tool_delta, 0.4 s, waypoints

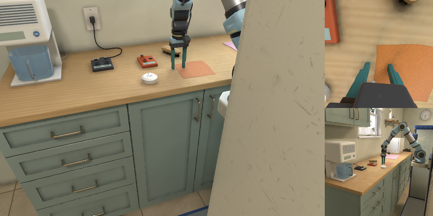R 71 461 1012, 0 100 0, 97 0 24, 41. Camera 1375, -1 57 82, 100 1 0

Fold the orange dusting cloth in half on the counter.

R500500503500500500460
